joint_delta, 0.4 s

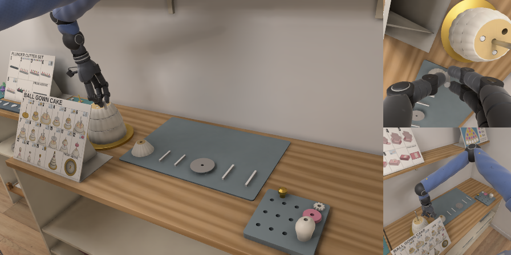R joints 103 24 -116 110 -72 -4 151, 723 -87 235, 13 -11 -99, 91 40 7, 3, tips 0 -14 176, 15 10 178, -15 13 178. Torso joints 907. Base. Camera -149 -1113 788, 72 49 -49, 52 -85 -10

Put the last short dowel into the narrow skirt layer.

R492402522453494518535498t500501500i500501500m500498499 T498 B500500500
